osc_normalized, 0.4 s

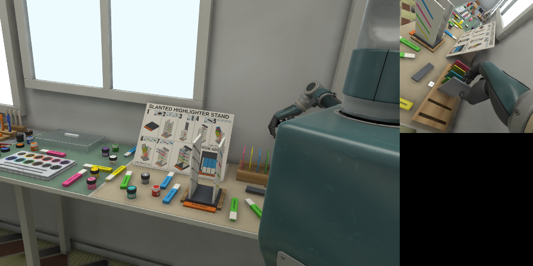R 448 -653 213, 1 0 -100, 87 49 1, 24, tips 15 27 125, 24 66 125, 6 66 125, -10 40 66, -22 39 60. Base. Camera 0 347 542, 63 -70 -32, -72 -69 8

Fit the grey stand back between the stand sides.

[-0.002, 0.005, -0.009, 0.000, 0.000, 0.000, 0.56, 0.000, 0.020, 0.000, 0.000, -0.019, 0.000, 0.000, -0.019, 0.000, 0.000, 0.000, 0.000, 0.000, 0.000, 0.000, 0.000, 0.000, 0.000]
